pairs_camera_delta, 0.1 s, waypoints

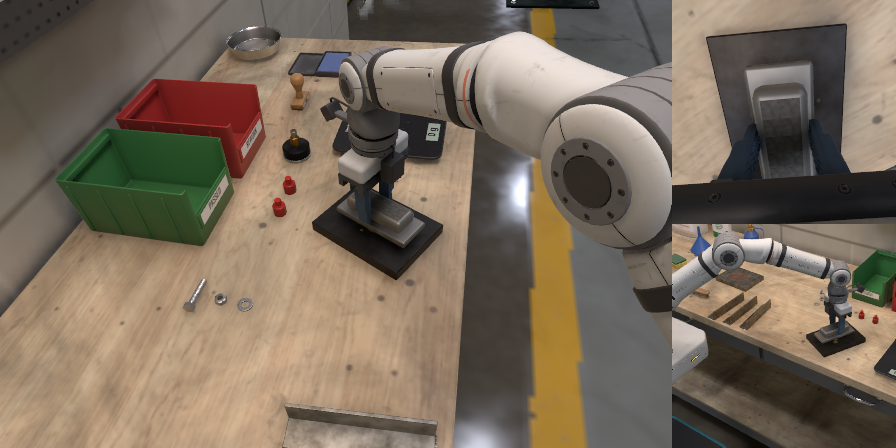R 64 -30 766, 8 70 71, 66 -57 49, 44. Camera 590, -8 -70 -71

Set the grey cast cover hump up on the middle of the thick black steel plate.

position x=+1 y=+8 z=+11 rotation rx=+0.1 ry=-0.1 rz=-0.1 grip=-10
